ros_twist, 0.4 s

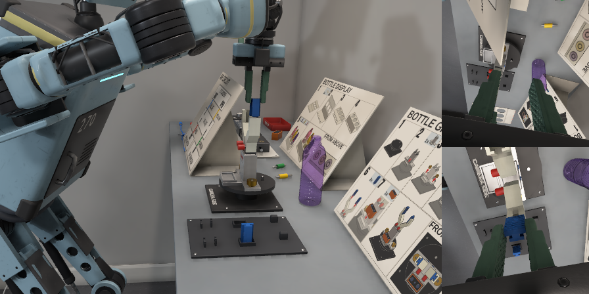R 526 -69 272, -1 1 -100, 98 21 -1, 23. L 500 212 364, 7 -37 -93, 98 19 0, 33. Base. Camera 527 -1025 425, -8 96 -28, 100 9 3

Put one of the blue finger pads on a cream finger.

right_twist: {linear: {x: -0.002, y: -0.001, z: -0.020}, angular: {x: 0.02, y: 0.01, z: 0.00}}
right_gripper: {position: 0.000}
left_twist: {linear: {x: 0.000, y: 0.000, z: 0.000}, angular: {x: 0.00, y: 0.00, z: 0.00}}
left_gripper: {position: 0.033}
cmd_vel: {linear: {x: 0.000, y: 0.000}, angular: {z: 0.000}}
